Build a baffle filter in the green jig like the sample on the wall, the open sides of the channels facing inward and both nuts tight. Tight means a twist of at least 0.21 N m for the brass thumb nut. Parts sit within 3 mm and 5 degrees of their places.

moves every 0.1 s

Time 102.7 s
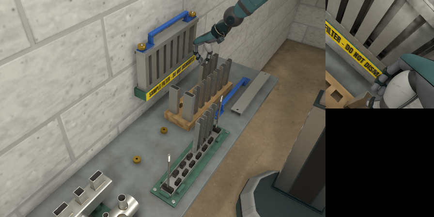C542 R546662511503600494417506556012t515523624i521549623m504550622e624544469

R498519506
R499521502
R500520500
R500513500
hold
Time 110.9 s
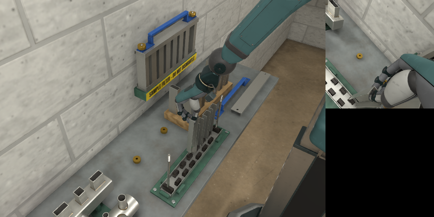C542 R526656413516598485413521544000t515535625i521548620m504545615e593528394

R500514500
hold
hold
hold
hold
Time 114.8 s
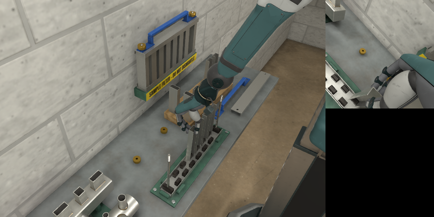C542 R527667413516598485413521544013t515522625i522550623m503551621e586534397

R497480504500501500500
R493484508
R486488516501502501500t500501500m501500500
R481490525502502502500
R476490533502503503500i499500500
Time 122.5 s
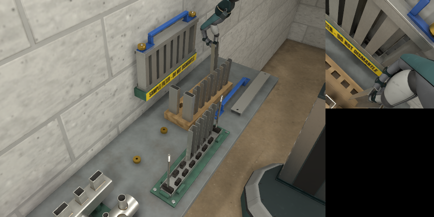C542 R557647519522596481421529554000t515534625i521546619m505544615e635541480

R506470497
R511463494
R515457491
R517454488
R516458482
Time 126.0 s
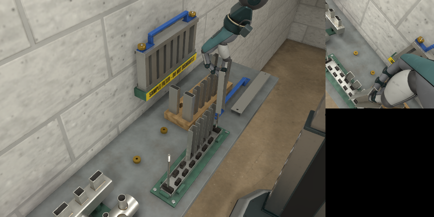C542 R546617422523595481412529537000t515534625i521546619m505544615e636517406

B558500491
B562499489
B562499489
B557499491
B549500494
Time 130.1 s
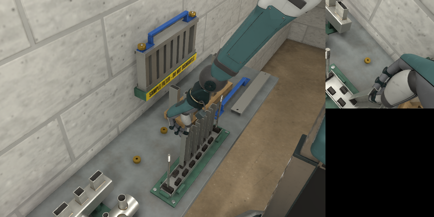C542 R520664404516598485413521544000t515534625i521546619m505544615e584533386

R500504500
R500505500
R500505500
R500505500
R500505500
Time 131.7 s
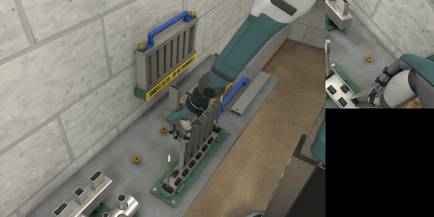C542 R520669404516598485413521544005t517529625i521549621m503550619e580536387

Rt498490500m500500502
Rm501499501
Rt497497499
Rt499501500i500499500
Rt499503500
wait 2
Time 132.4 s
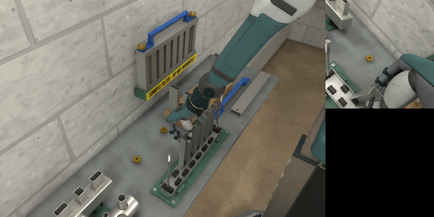C542 R520669404516598485413521544012t515523625i521549623m504550621e580536387

hold
R500491500
R500483501
R497481503
R491484507
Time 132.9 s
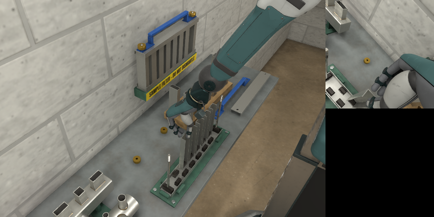C542 R519663405516598485413521544011t515523625i521549623m504550621e583533386

R482487514500502499500
R474489522499503498500
R468488529499504498500
R464487533499504498500
R464487534499505499500
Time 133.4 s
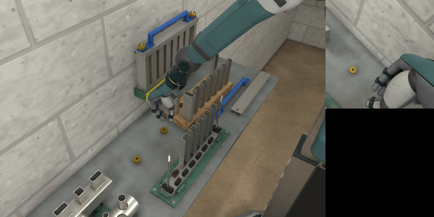C542 R503656418518597483416524549011t515523625i521549623m504550621e580537390

R467488533499504499500
R473490528499503499500
R481492521500503499500
R490496512500502500500
hold
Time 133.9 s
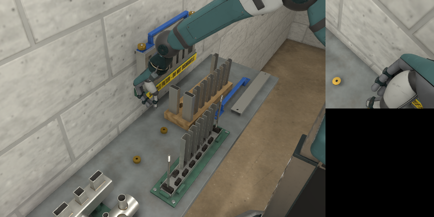C542 R493653429519596480419527553011t515523625i521549623m504550621e574545395

hold
hold
B498500500
B492500500
B484500500
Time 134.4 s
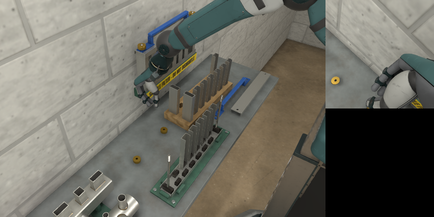C542 R494653430519596481419526553011t515523625i521549623m504550621e575545396

B475500501
B467500501
B459500501
B451500501
B444500502
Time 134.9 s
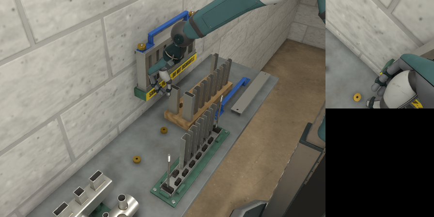C542 R506653447519596481419526552011t515523625i521549623m504550621e586545411

R501499501 B439500502
B435500502
B432500501
B429500501
B427500501
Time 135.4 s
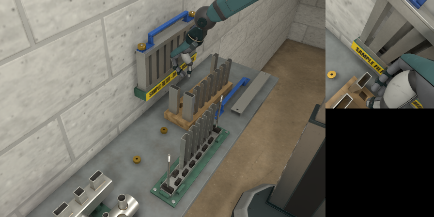C542 R526653474519596481419526552011t515523625i521549623m504550621e606545439

B426500502
B427500502
B429500501
B432500501
B435500501
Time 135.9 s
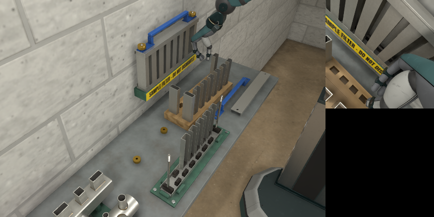C542 R546653501519596481419526552011t515523625i521549623m504550621e628545469

B441500501
B446500501
B453500501
B460500501
B468500500
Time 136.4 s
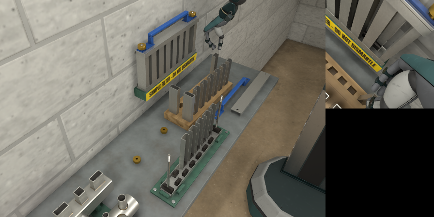C542 R562653524519596481418526551011t515523625i521549623m504550621e643545491

B476500500
B485500500
hold
hold
hold
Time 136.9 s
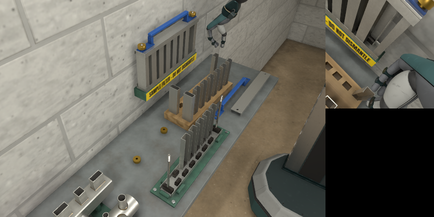C542 R565653528519596481418526551011t515523625i521549623m504550621e647545496

R497506503 B500500500
R494512508500501500500
R492516509
R492515508
R496509505
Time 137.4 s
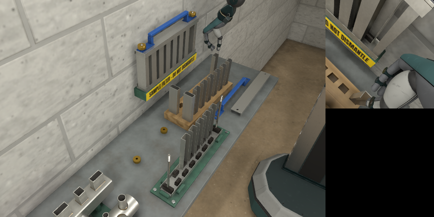C542 R562659532519596481419527552011t515523625i521549623m504550621e644550499

hold
hold
R500500500
R500501500
R500507500
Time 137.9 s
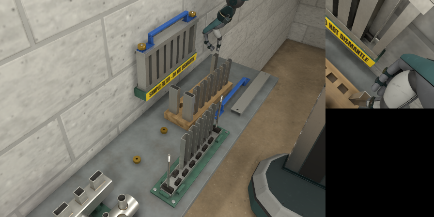C542 R562659532519596481419526552011t515523625i521549623m504550621e643551499

R500514500
R500518500
R500519500
R500519500
R501517500
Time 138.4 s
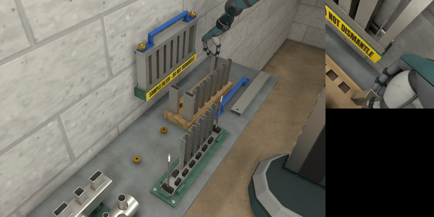C542 R562668532519596481419527552011t515523625i521549623m504550621e640556500

R500510500
hold
hold
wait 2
Rt500508500i500496498m501493495
Rt498506501m501492495
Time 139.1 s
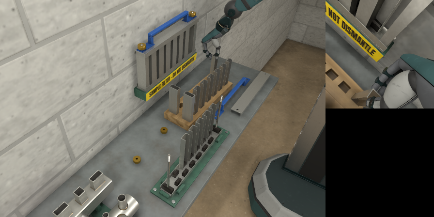C542 R562671532519596481419526552008t515525625i521548622m504549620e640557501

Rt499506501i500497498m501493495
Rt500508500i500498498m500496496
Rt502511499i500498498m500498497
Rt502513498i500498498m499497497
Rt502516496i499497498
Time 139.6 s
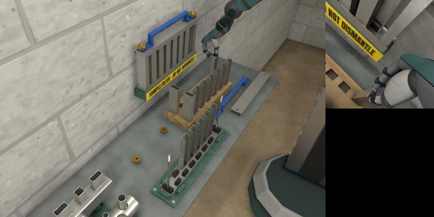C542 R562670532519596481419526552000t514532626i521545619m505544616e640557501

Rt502518495
Rt501519494
Rt501519494m499495496
Rt500519494m499496497
hold
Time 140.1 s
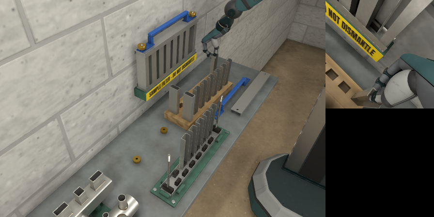C542 R562670532519596481419526552000t514534625i520546619m505545616e640557501

R500500500
R501493500
R501485499500500499500
R503477497499500497500
R505472496498500495500
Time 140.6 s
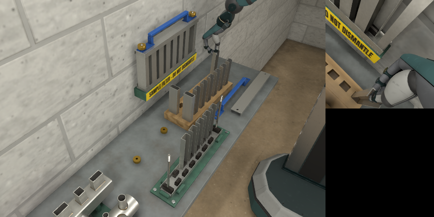C542 R563664531521596480419529552000t514535625i520546620m505546616e641554500

R506469495497501494500
R505468495497501494500
R504471496498500495500
R503476497498500497500
R502478499499500498500
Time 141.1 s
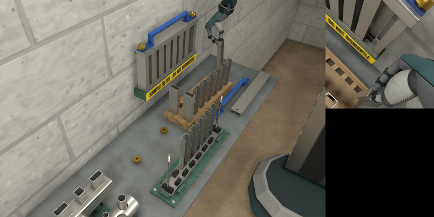C542 R565649529528593476422537551000t514535625i520546620m505546616e645548498

R501475500
R500466500
R500458499
R500457495
R501461490
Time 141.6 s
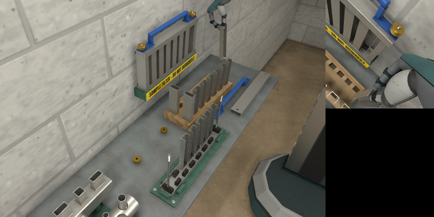C542 R566630528528593476422537551000t514535625i520546620m505546616e650541495

R502470480499499500500
R503477470499498500500
R506485459499496500500
R509489450499496501500
R511492447499496501500
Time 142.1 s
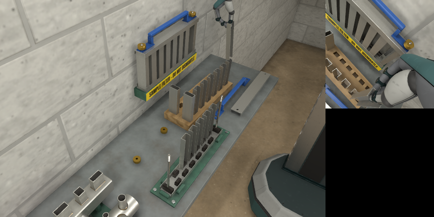C542 R569621509528593476419537546000t514535625i520546620m505546616e657532486

R513492447499496500500
R515492449498496500500
R516493452499496500500
R514494461499497500500
R511495471499498500500
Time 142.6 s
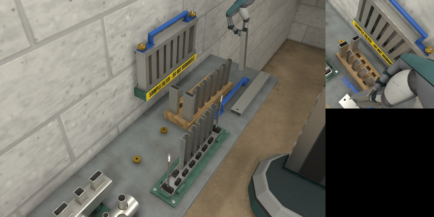C542 R576618486529593476416537540000t514535625i520546620m505546616e667525477

R506497484
hold
R500500498
hold
hold
hold
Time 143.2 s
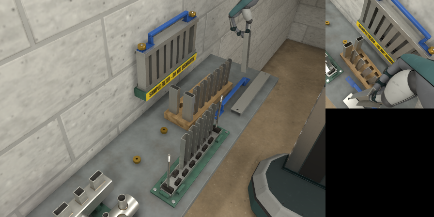C542 R577617483529593476416537539000t514535625i520546620m505546616e669523475

B501500500
B506500500
B515500500
B523500500
B531500500
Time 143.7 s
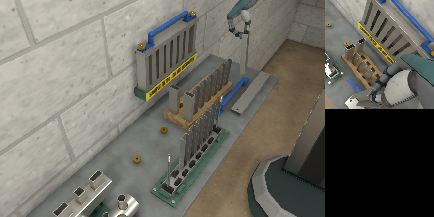C542 R574617479529593476416537539000t514535625i520546620m505546616e665523471

B538500500
B545500501
B551500501
B557500501
B562500500
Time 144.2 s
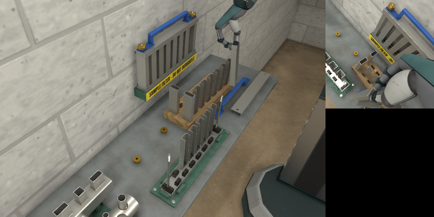C542 R561617459529593476416537539000t514535625i520546620m505546616e652523451

B566500500
B569500501
B573500501
B575500501
B575500501
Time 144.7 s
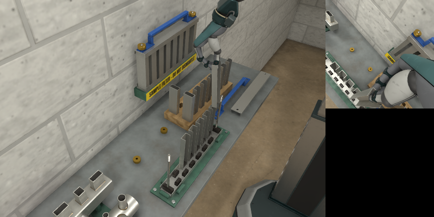C542 R540617428529593476416537539000t514535625i520546620m505546616e631523421

B574500501
B573500501
B571500501
B569500501
B566500501
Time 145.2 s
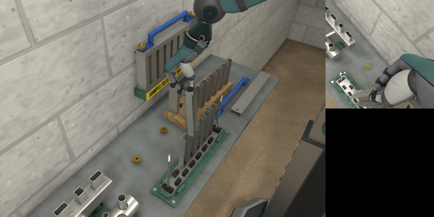C542 R518617397529593476416537539000t514535625i520546620m505546616e609523389

B561500501
B556500500
B550500500
B544500500
B537500501
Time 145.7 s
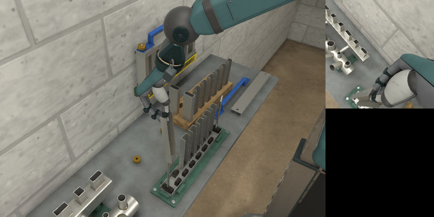C542 R502617373529593476416537539000t514535625i520546620m505546616e593523366

B529500501
B521500500
B513500500
hold
hold
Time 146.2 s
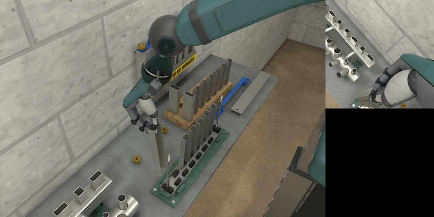C542 R496617365530593476415537539000t514535625i520546620m505546616e588523358

hold
hold
hold
R504500509501501501500
R509499520501501502500
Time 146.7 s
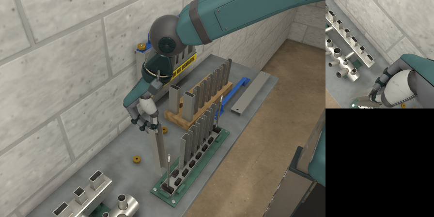C542 R497617365529593476415537539000t514535625i520546620m505546616e588523358

R514498530502502503500
R519499536503502504500
R522501541504503505500
R524503542504503505500
R523509536504503504500
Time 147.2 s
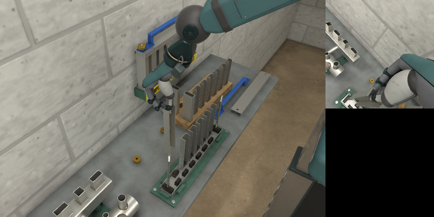C542 R506618384521596480415528545000t514535625i520546620m505546616e597520361

R520517529503502502500
R514527521503501501500
R510537515502501501500
R506545509
R503549504
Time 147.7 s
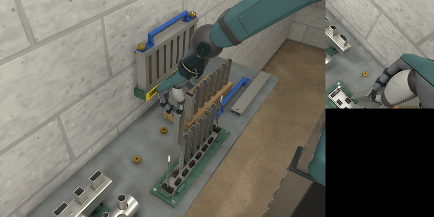C542 R513634394518597483415524548000t514535625i520546620m505546616e594522366

R501548501
R501544500
R500535501
R501528501
R500524500
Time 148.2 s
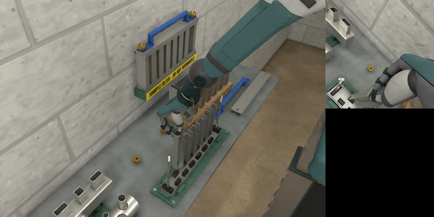C542 R513655395518597483415524548000t514535625i520546620m505546616e582529371

R500520500
R500512500
hold
hold
hold
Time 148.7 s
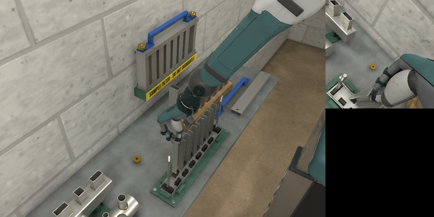C542 R513661394517597483415523548000t514535625i520546620m505546616e578532372

hold
R500500500500501501500
R501500500
R501501500
R500503500
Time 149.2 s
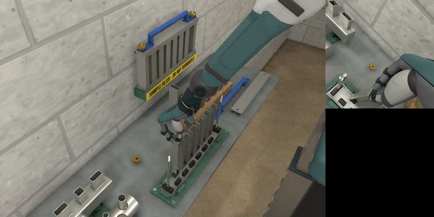C542 R513661394516597483416523549000t514535625i520546620m505546616e578532372

R500505500
R500505500
R500505500
R500505500
R500505500
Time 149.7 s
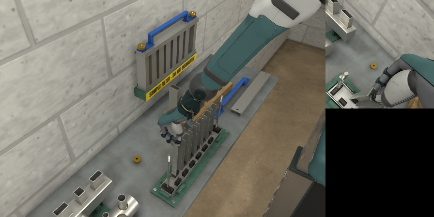C542 R513664394516597483416523549000t514535625i520546620m505546616e576533373

R500505500
R500505500
R501505500
R500505500
R500504500
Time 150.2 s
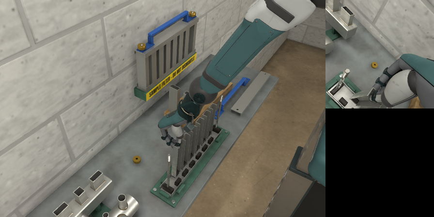C542 R513667394517597483416523549000t514535625i520546620m505546616e575535374

R500504500
R500504500
R500503500
hold
hold
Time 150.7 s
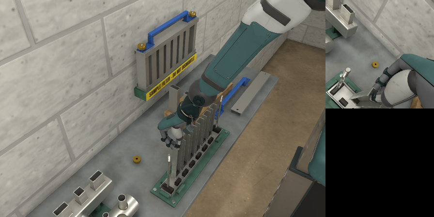C542 R513668395516597483416523549000t514535625i520546620m505546616e574536374

hold
Rt503493500i500503502m500504504
Rt506495499m500506504
Rt507496499i500503502m500507505
Rt502492499m500503502
Rt496489500i500499500m500499500
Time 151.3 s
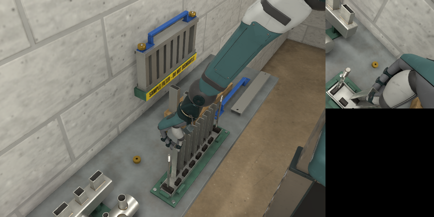C542 R513668395516597483416523549007t520529624i520550622m505552621e574536374

Rt495490500
Rt496494500m500498499
hold
hold
R500491499
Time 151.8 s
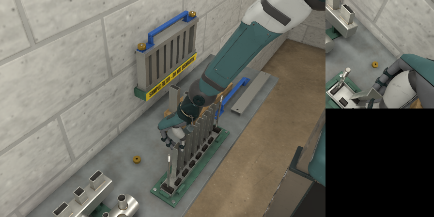C542 R513668395516597483416523549015t515519624i520549622m505550620e574536374

R500483499
R495481499t500501500
R488484498499500500500
R476488495498501499500t500502500m500500501
R466491492497501499500t500503500i501501500
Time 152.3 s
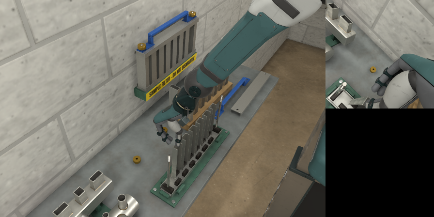C542 R508660393517597482416524549014t515520624i520548622m505550620e576533372

R457491489496502498500t500503500i501501501
R453490486496502498500
R454490485496502498500m499500501
R461492485497501499500t500501500
R472497488498501500500
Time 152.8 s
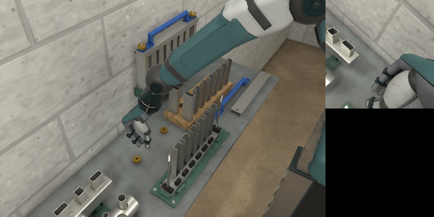C542 R486655387520595475418530549012t515523624i521550623m504550622e567541370

R482503492499501500500
R491511496
R497516498
R500513499
R501505499500500500500
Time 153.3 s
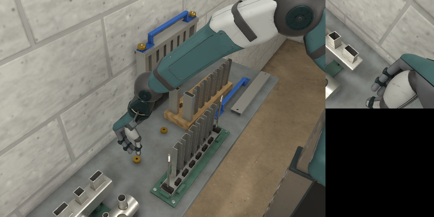C542 R481660384520594474419531550011t515523624i521550623m504550622e562546369

hold
hold
hold
B497500500
B490500500
